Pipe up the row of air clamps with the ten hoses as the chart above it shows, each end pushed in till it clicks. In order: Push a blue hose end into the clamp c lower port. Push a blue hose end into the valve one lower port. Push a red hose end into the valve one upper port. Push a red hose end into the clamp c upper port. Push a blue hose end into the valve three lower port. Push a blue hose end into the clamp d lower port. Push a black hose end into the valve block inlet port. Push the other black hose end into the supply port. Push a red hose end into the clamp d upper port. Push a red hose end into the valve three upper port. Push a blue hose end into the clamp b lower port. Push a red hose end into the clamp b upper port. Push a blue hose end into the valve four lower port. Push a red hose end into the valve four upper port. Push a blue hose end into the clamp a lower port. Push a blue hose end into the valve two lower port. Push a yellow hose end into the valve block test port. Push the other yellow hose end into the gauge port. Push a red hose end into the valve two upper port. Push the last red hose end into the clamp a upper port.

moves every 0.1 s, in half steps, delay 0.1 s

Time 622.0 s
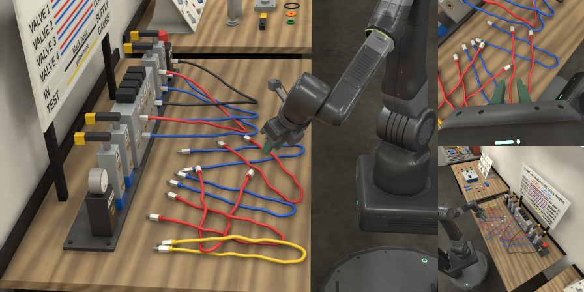C533 R521731594470586540580500560025e598628616

R517538463498506498500
R513522478
R507510491500502498500
R502504498
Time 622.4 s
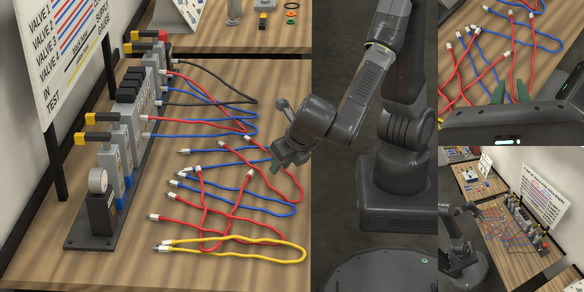C533 R524737588472587541582500557025e595629610

hold
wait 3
R501500504
hold
R499500504
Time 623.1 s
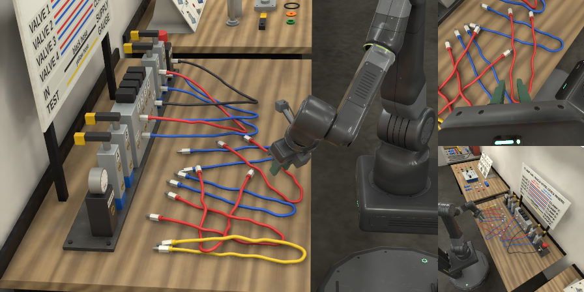C533 R524737588472587541582499557025e595629610

hold
R500500502
hold
R502504502500500500494
R502516500
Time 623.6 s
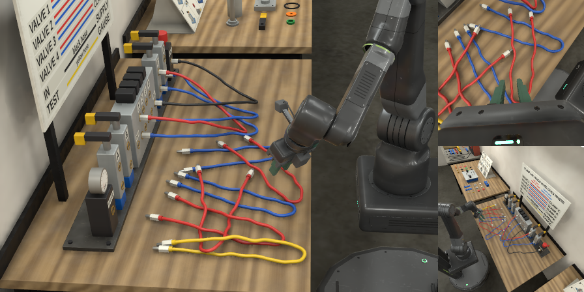C533 R524737588472587541582499557025e595629610

R504534497
R505550495498500500504
R504554497
R502548500
